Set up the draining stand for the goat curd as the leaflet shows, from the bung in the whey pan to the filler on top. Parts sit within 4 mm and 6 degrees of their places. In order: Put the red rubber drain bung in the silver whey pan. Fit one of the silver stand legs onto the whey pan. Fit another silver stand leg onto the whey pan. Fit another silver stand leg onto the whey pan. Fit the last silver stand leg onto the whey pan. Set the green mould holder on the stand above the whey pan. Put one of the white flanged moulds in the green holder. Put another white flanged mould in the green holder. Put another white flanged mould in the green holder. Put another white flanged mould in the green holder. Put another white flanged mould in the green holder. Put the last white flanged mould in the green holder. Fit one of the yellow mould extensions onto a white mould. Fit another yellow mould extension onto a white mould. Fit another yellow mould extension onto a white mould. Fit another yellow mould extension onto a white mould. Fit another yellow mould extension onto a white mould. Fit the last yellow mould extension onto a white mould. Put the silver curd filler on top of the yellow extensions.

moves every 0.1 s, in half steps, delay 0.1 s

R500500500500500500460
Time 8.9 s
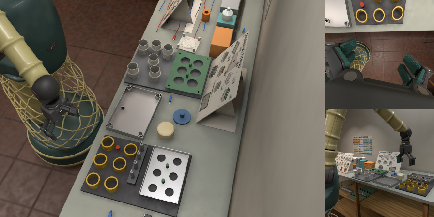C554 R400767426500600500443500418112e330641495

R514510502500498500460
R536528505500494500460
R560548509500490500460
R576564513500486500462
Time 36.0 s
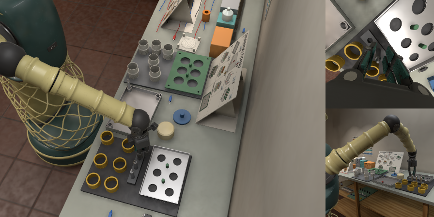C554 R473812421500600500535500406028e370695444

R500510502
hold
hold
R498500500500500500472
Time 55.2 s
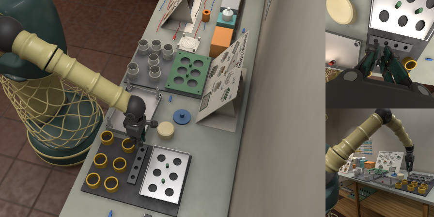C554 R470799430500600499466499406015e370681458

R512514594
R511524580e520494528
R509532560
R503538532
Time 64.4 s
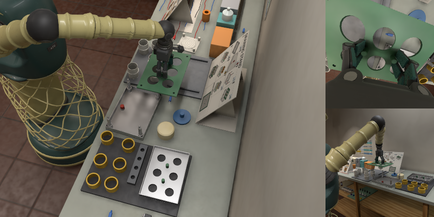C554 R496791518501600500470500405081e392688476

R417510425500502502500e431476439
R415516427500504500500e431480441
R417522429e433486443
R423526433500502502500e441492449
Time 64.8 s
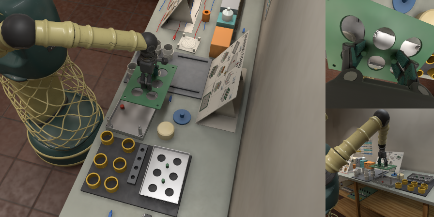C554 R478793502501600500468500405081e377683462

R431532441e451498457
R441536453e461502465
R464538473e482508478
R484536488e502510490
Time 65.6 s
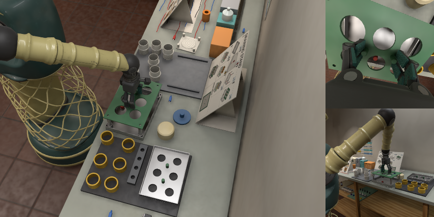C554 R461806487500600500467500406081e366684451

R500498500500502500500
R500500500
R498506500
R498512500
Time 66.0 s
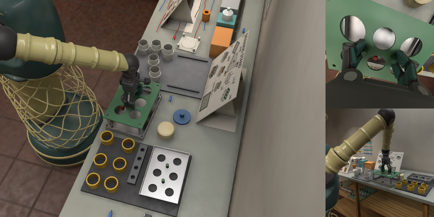C554 R461805487500600500466500406081e366683451

R500516500
R500516502
R498514502
R498512502
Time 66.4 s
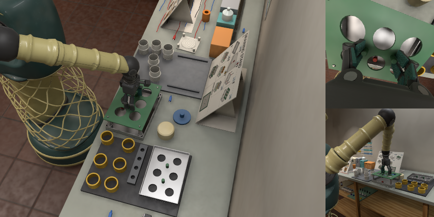C554 R461809487500600500466500406081e367685451

hold
hold
R500502500
hold
hold
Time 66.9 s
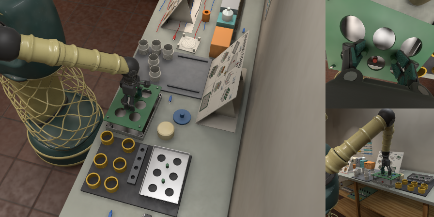C554 R461810487500600500466500406081e368685452

R500504500500500500514
hold
hold
hold
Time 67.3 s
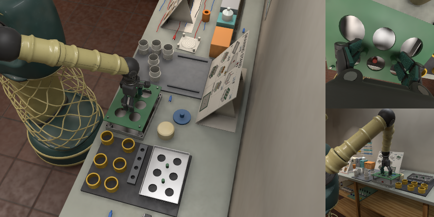C554 R461811487500600500466500406095e368685452

R500498502
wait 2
R500472500e486492496
R500444504500504500500e476480500
R500432526500512500500e480466518
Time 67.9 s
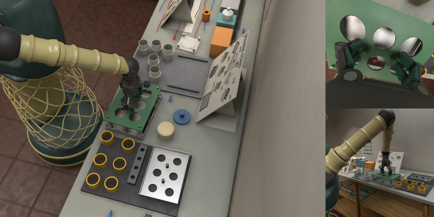C554 R461809487500600500466500406095e367684451

R499440552500522500470e493458538
R499458574500530500500e507456554
R497476586500534500500e517458564
R495490590500536500500e523464572
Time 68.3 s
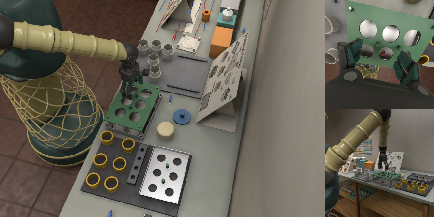C554 R461796497500600500453500412082e365676459

R494498592500538500500e525466574
R496504594502538500500
R498508594502538500500
R495518590502536502500
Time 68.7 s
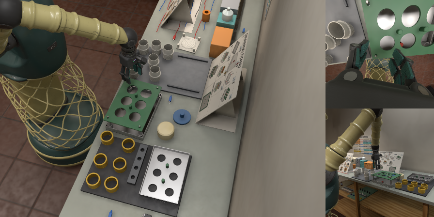C554 R459795517501600500430500429065e370668475

R495522588500536500500e531486581
R497530584500534500500
R497538574502530500500
R499542548502520500500
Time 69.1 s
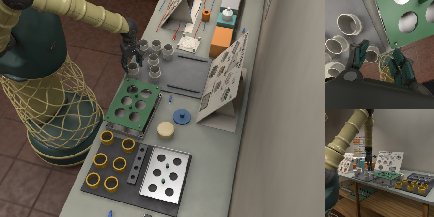C554 R458800536500600499413500450065e377665494

R500540522
R500524504
hold
R498500500500500498500
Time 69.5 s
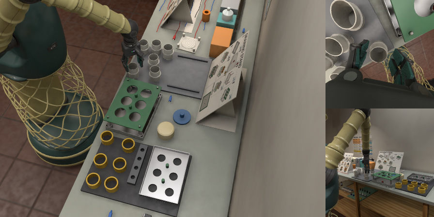C554 R458808542500600500409500458065e383666502

hold
R500500500500500500500
R502500500
R502508500
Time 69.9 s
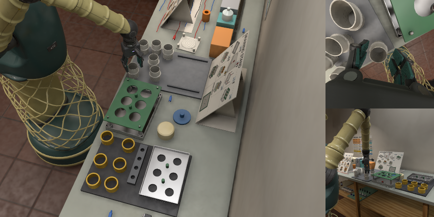C554 R458808543500600500409500458065e382666502

R502518502
R502522502
R500520500e512512500
R500514500e508510498
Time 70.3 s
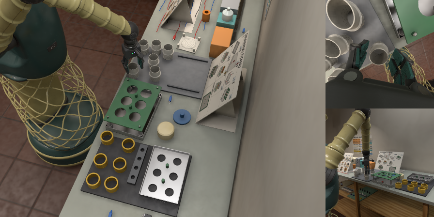C554 R458812543500600500409500458065e385668503

R500508500e506506500
R500504502
hold
hold
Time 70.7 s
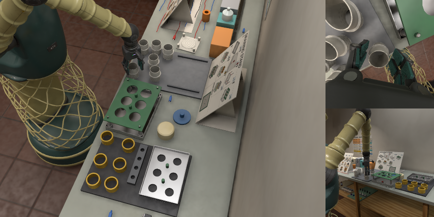C554 R458814543500600500409500458065e386669502

R500498500500500500460
R500498500500500500460
R500500500500500500460
R500500500500500500460
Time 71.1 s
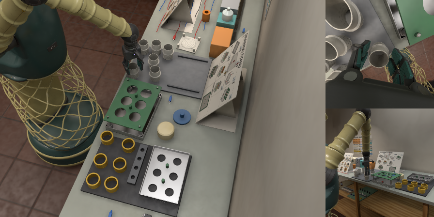C554 R458814543500600500409500458050e386669503

R500500500500500500490
R500500500500500500490
R500500500500500500490
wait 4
R500474498
R498448494
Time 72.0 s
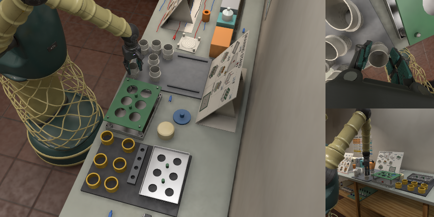C554 R458814543500600500409500458050e386669502

R498424484e456470475
R498416470e447470463
R501418450e445476453
R503428434e449482449
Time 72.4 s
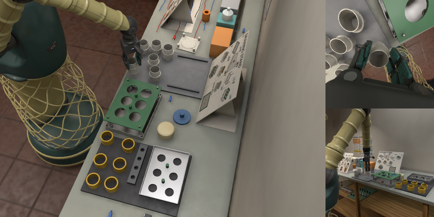C554 R458797538500600500409500458050e374662495

R503444420e457490445
R503462412e463498445
R502482408e471506444
R502496408e479512448
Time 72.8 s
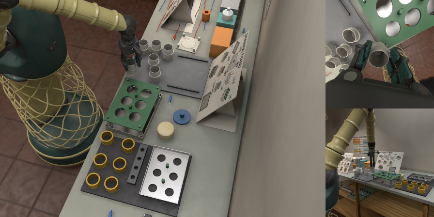C554 R459787523500600501409500458050e367660485

R503514424e489514460
R501528444e502516472
R500536470e510514488
R500536490e514512496
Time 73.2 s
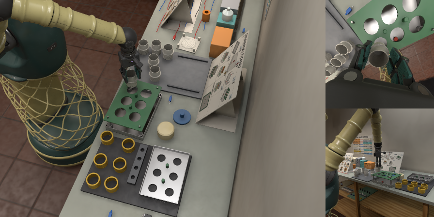C554 R459789506500600501409500458050e365664476

R498524500
hold
hold
hold
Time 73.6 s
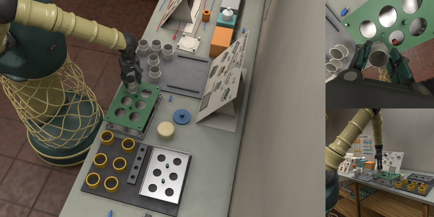C554 R459794504500600500409500458050e367665475

R502500500
R504502502
R502508502
R500516502
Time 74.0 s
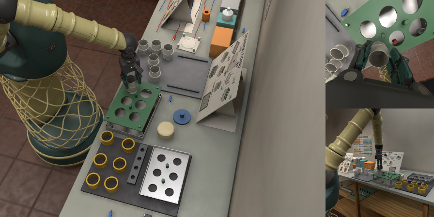C554 R460794504500600500409500458050e367666475

R498526500
R500532500
R500534500
R500532500e516514496
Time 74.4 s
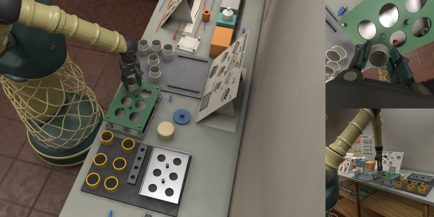C554 R460799505500600500409500458050e370667476

R500526500
R500520500
hold
hold
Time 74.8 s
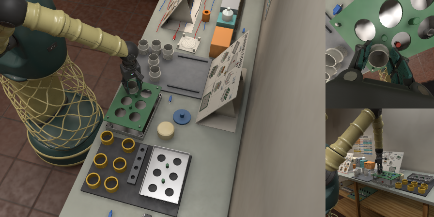C554 R460805504500600500409500458050e373670476

R500502500
hold
R500502500500500500515
R500502500500500500509
hold
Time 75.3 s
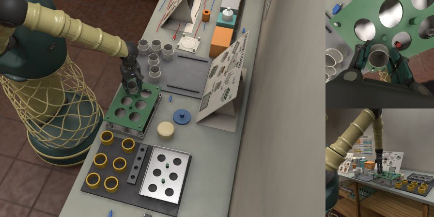C554 R460806505500600500409500458056e373670476

hold
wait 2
R502474502
R506450508
R524448528e496488514
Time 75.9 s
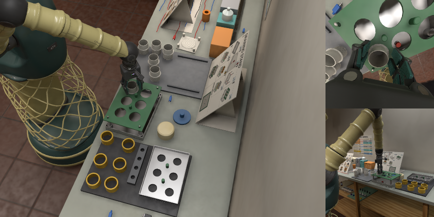C554 R460804505500600500409500458059e372669476

R545464549500500500506e522502528
R561486569e547512545
R569500583e561520555
R571510589e569528559
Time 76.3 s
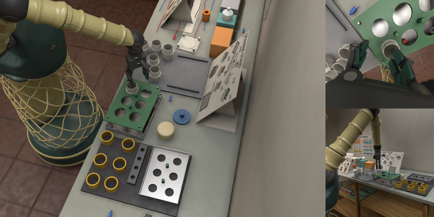C554 R468796514500600500409500458065e375669482

R569520587e569534559
R563534575e563538555
R551542561e555540545
R531544538e540532527
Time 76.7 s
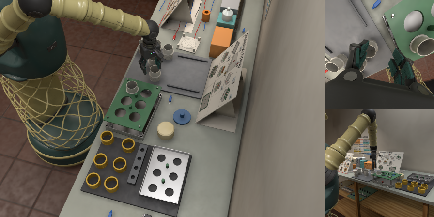C554 R483800532499600500409499459065e390676495

R512540514e524522512
R502524502e510512502
Re502504498
R500498500
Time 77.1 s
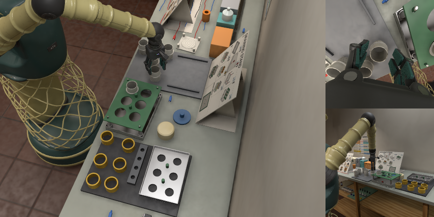C554 R487808537500600500409500458065e396681499

hold
R500502498
R500510498
R498520498
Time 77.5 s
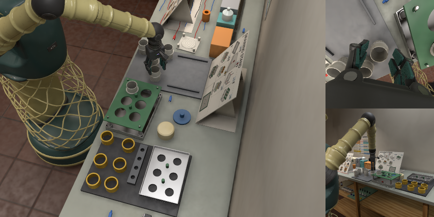C554 R487808537500600500409500458065e396681499

R498524498
R500522498
R500516498
R500510498
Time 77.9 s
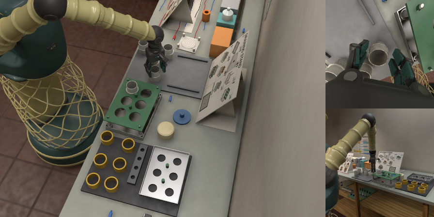C554 R487813537500600500409500458065e398683499

hold
hold
R500500502500500500460
R500500502500500500460
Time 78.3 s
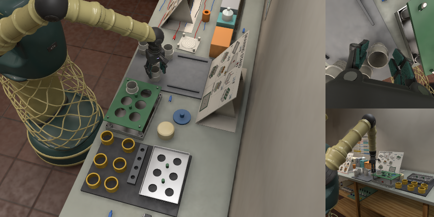C554 R487814536500600500409500458065e398684499

R500500500500500500460
R498500500500500500460
R498500500500500500490
R500500500500500500490
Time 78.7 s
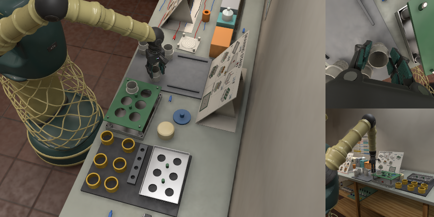C554 R487814537500600500409500458051e398684499

R500500500500500500490
hold
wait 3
R498472500e488488494
R494444496e474474490
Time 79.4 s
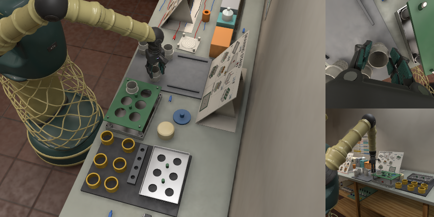C554 R487814537500600500409500458051e398684499

R486422482e460460483
R477414466e450456473
R469418452e441456463
R463426443e439460457
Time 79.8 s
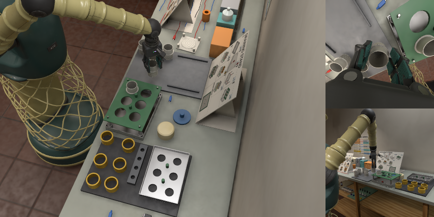C554 R483797531501600500409501458051e390676495

R455438435e435462453
R449446429e433466451
R445456423e431472449
R445464419e431476449
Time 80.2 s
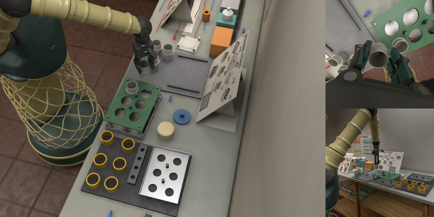C554 R473784517501600501409501458051e376667485

R445476417e435484447
R443488415e437488449
R441506419e443496451
R445522425e453502455
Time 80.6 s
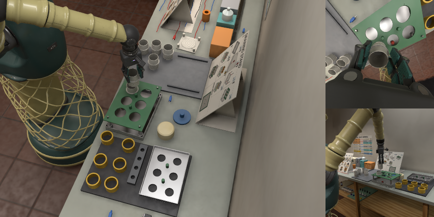C554 R461780499501600501409501458051e361663473

R461542443e477510464
R477554462e502514476
R492554484e516516490
R498544496498500500500e520512498
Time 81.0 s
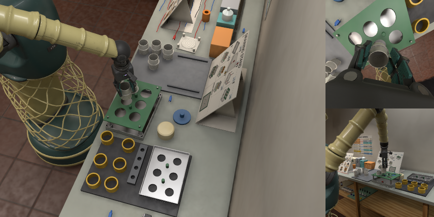C554 R454789487500600501409500459051e355665465

R500524502
R500506502
hold
hold
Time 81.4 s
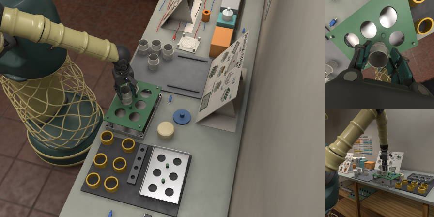C554 R454794488500600500409500458051e358667465

R500504500
R498508500
R498512500
R500514500
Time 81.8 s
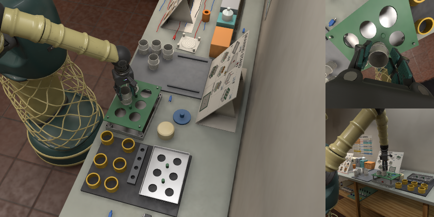C554 R453795487500600500409500458051e359667465

R500522500
R500530500
R500534502
R498532504e516514496
